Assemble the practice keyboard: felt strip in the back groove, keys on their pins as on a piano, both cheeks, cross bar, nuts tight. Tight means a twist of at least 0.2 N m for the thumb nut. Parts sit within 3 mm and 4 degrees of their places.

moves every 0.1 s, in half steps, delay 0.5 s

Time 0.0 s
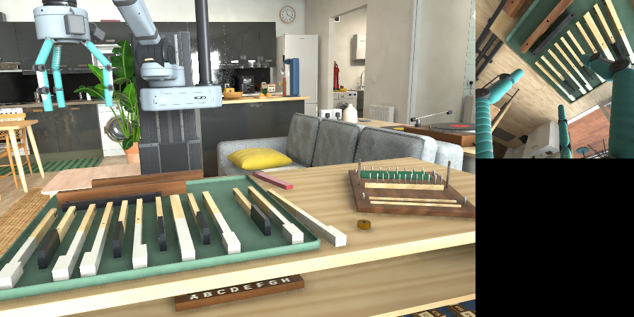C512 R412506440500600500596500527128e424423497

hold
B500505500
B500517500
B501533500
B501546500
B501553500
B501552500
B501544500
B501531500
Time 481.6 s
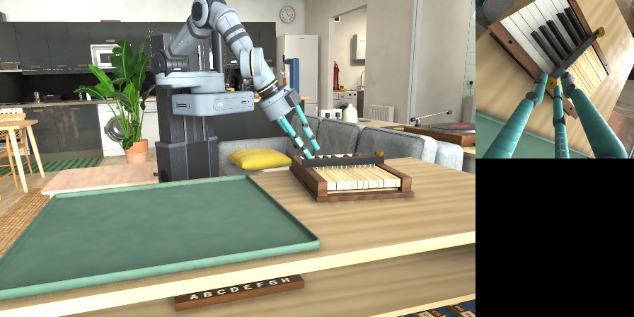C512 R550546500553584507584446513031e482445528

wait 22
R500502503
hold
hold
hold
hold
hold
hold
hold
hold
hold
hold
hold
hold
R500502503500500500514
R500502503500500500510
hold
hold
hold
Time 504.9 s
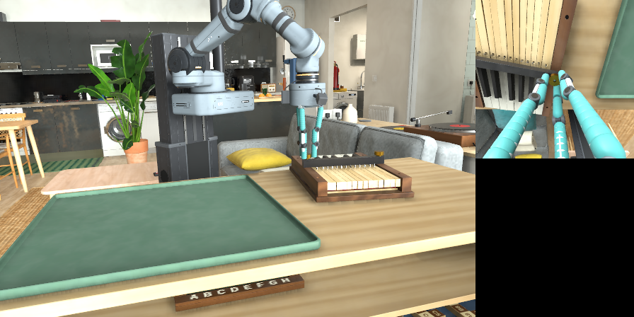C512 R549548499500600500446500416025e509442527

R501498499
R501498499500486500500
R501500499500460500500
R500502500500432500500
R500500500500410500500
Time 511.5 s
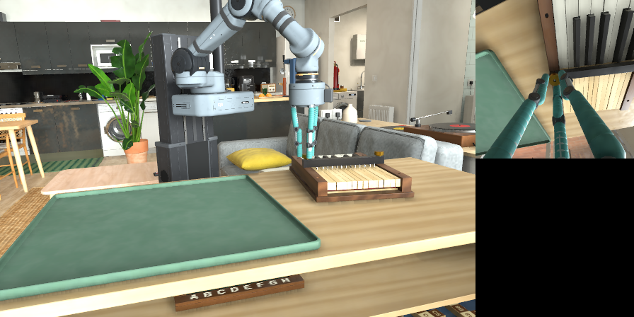C512 R549548500500600499579501562025e510439528

R499500501500568500500
R499500501500582500500
R499500501500588500500
R500500503500592500500e497506503
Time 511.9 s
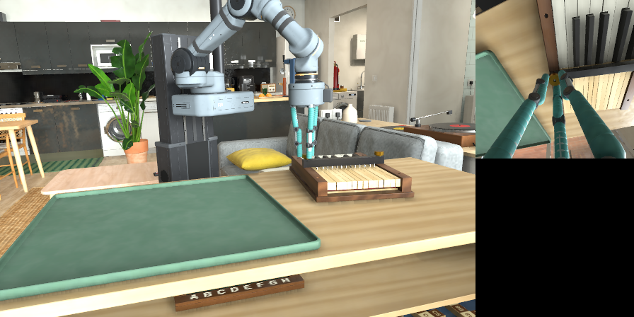C512 R549548500501600499579500561025e509439527

R499500501500592500500
R497502503500590500500
R497500503500590500500
R497500503500592500500
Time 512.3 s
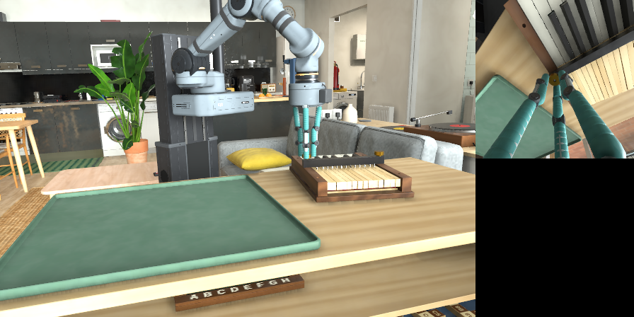C512 R549548499500600500598500518025e510439527

R499500501501590501500
R499500501501590501500e499508499
R499500501500590500500
R499500501500590500500
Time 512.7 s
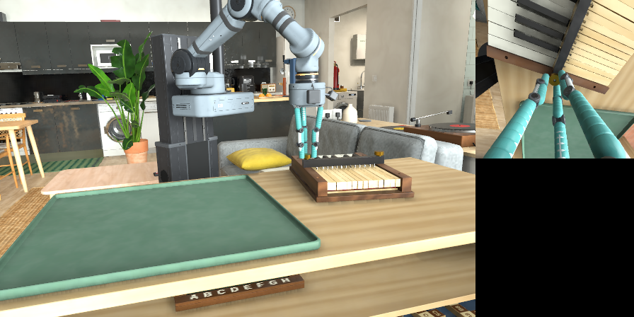C512 R549548500500600499583500444025e509440528

R499500501500590500500
R499500501500588500500
R499500501500572500500
R499500501500552500500
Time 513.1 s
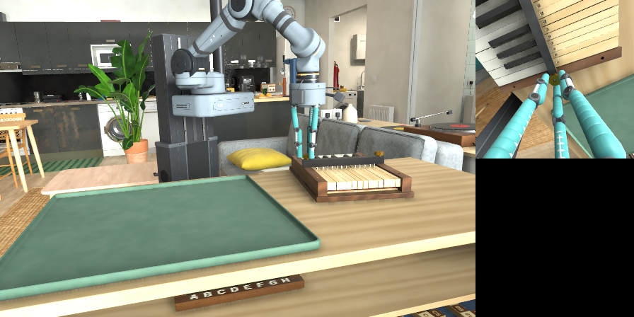C512 R549548499499600500536500407025e509441527

R499498501500528500500
hold
hold
R499502501501498501507
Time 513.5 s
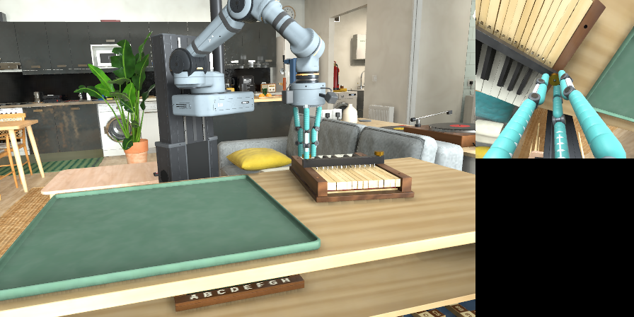C512 R549548499500600500470500405025e509441528

R499502501501494501500
R499502501500472500500
R500502500500446500500
R500500500500420500500e499504501
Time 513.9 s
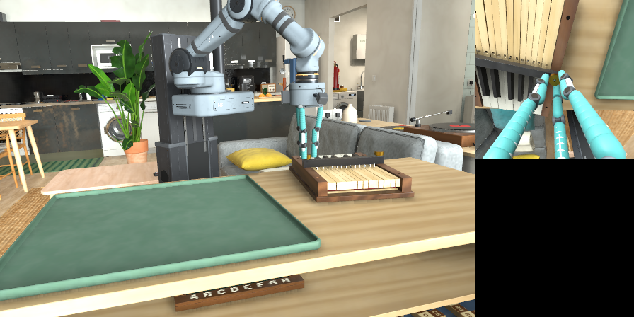C512 R549548500500600500447500415025e509441528

R500500497500402500500
R500498497500396500500
R501498499500394500500
R500500500500394500500
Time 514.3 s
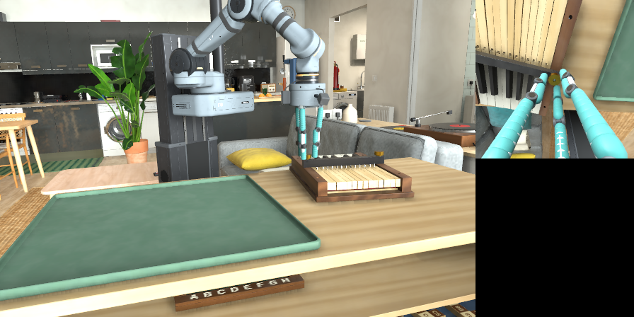C512 R549548500499600500460500408032e509441527

R500500500500396500500
R501498499500396500500
R501500499500394500500
R501502501500394500500
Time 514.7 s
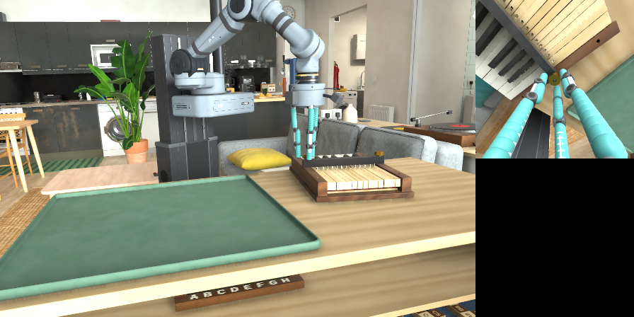C512 R549548499499600500532500405032e510441527

R501502501500394500500e497504500
R499500501501394501500
R499500501500394500500
R500502500500394500500
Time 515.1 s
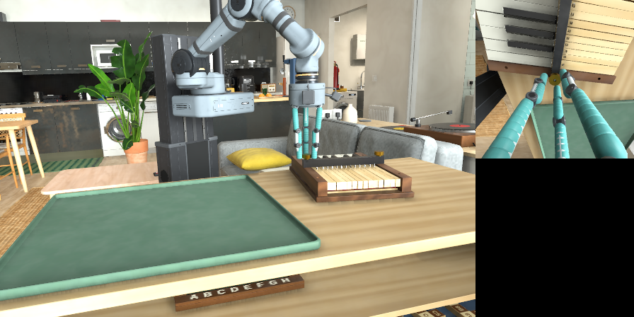C512 R549548499500600499590500457032e510440527

R500500500500394500500
R499500499500394500500
R500500500500394500500
R501500499501396501500e503504497
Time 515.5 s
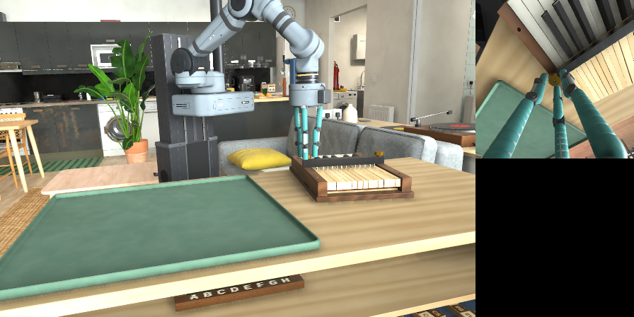C512 R549548500500600500593500536032e510439527

R501500499501394501500
R500500500500394500500
R499498501500394500500
R499498501500394500500
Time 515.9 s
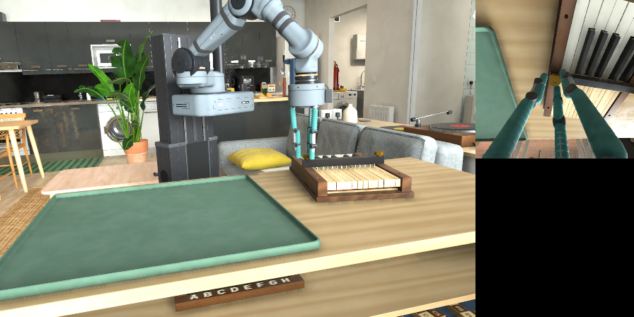C512 R549548500501600500538500592032e510439527

R500500500500394500500
R501500499500396500500
R500500500500394500500e500504500
R500502500500394500500
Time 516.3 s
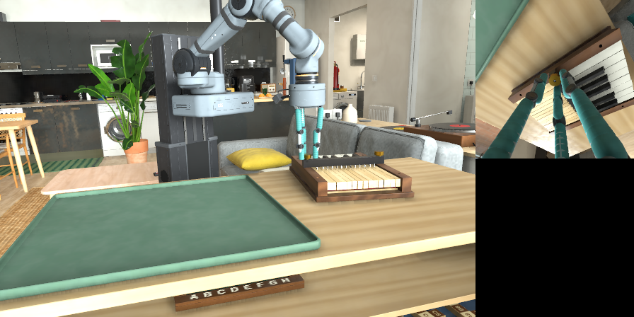C512 R549548500501600501461500592032e511439527

R499502499499398499500
R499500499499416499500
R500500500500440500500
R500500500500468500500
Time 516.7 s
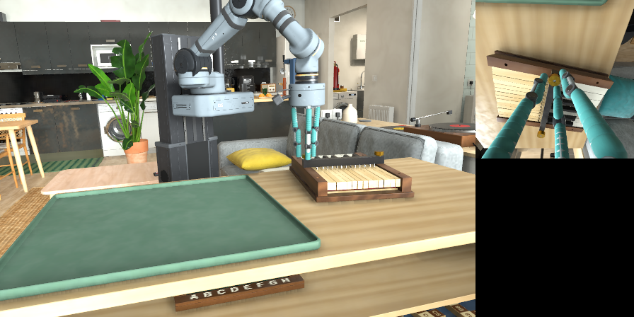C512 R549548499500600501406500535032e511439526

hold
hold
hold
R500500500499500501490
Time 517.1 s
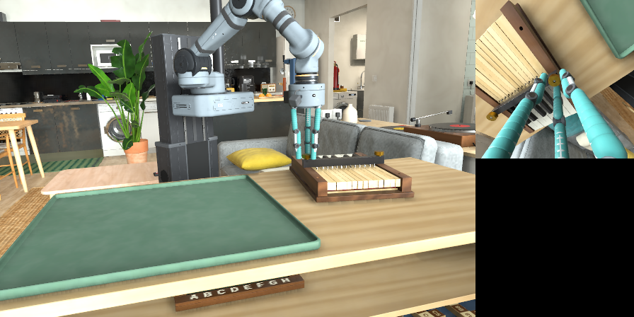C512 R549548499500600500404500472032e511438526

hold
R500500500500500500500
R500500500
hold
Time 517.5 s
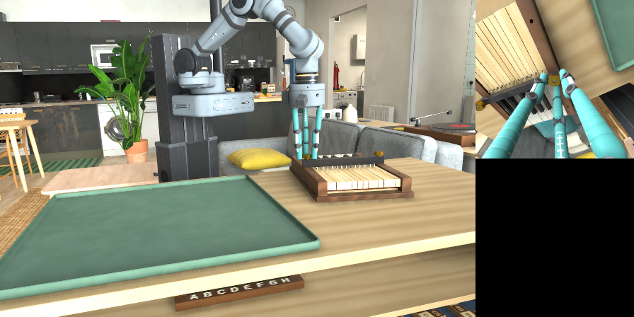C512 R549548499500600501409500459032e511438526

hold
R499500499500514500500
R499500499500538500500
R500498500500564500500
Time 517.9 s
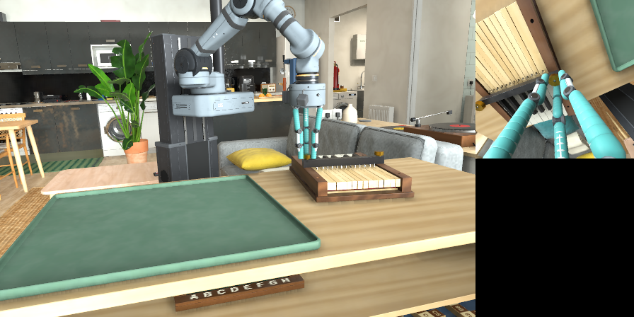C512 R549548499500600500409500459026e511438527

R500498500500584500500e497506500
R500498500500594500500
R500498500500598500500
R500498500500600500500
R500498500500600500500
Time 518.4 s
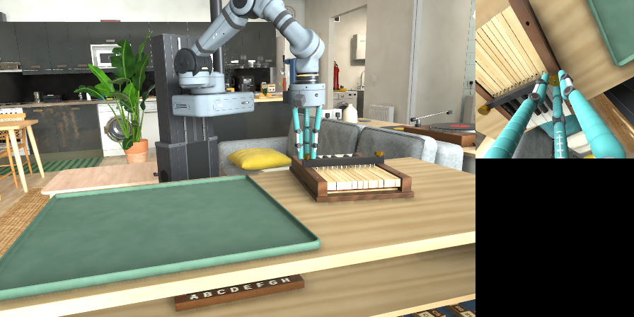C512 R549548499500600500403500478025e511438527

R500498500500598500500
R500498500501598499500
R500498500501588499500e492504500
R500498500500568500500
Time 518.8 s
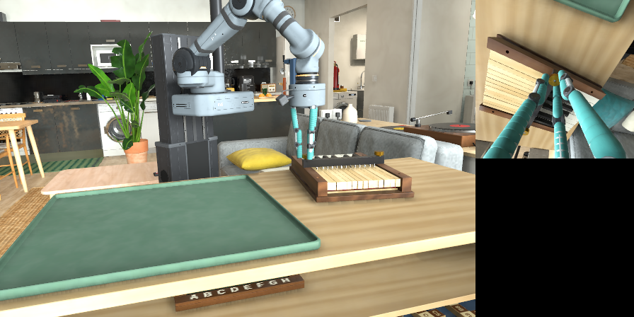C512 R549548499500600500412500547025e511439527

R500498500500542500500
R500498500500518500500
hold
hold
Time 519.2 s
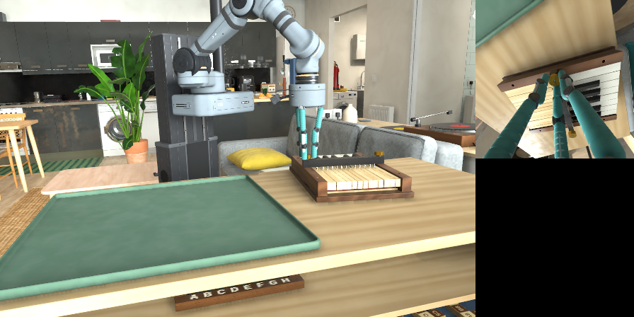C512 R549548499500600500467500594025e510439527

hold
hold
hold
hold
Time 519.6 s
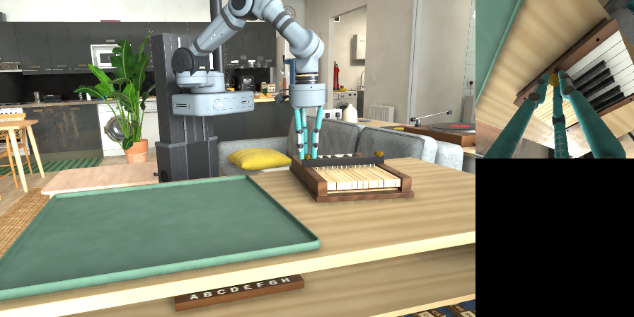C512 R549548499500600500493500600025e510439527

hold
R499498501500526500500
R499498501500554500500
R499498501500574500500
R499496501500590500500
R499496501500598500500
R499496501500598500500e494504503
R499496501500598500500
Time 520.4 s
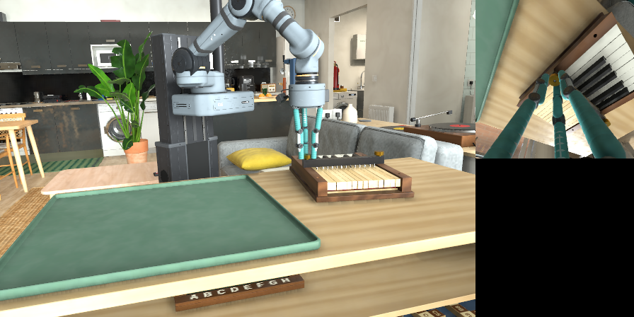C512 R549549499500600500506500600025e510439527

R499496501500600500500
R500496500500600500500
R500496500500596500500
R500494500500578500500
